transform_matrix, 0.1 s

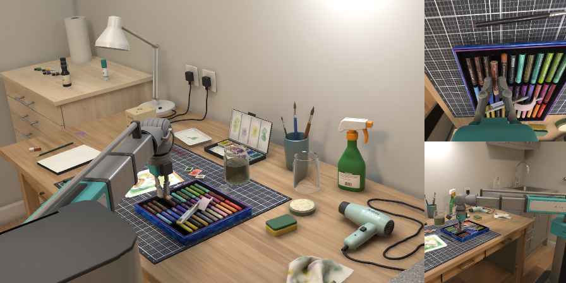R 499 -583 60, 0 0 -100, 0 -100 0, 10. Camera -814 168 826, 75 -54 -38, -61 -79 -7
matrix: 1.000 0.001 -0.001 0.499 0.001 -1.000 0.002 -0.583 -0.001 -0.002 -1.000 0.060; gripper: 0.010

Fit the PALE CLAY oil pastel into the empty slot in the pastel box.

matrix: 1.000 0.001 -0.001 0.499 0.001 -1.000 0.002 -0.583 -0.001 -0.002 -1.000 0.058; gripper: 0.000
